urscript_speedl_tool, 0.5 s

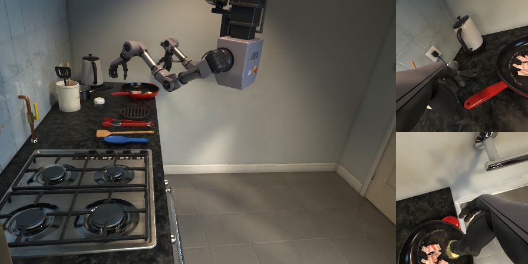R -250 529 2135, -61 67 -42, 32 69 65, 54, tips 15 12 124, 24 81 125, 5 82 125, -14 82 122, -35 82 109. L -447 507 1756, 3 100 -2, 90 -3 -44, 55, tips 15 -12 124, 24 -82 125, 5 -82 125, -14 -82 121, -35 -82 109. Base. Camera 695, 4 43 90, 100 -10 0

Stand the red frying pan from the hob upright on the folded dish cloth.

halt
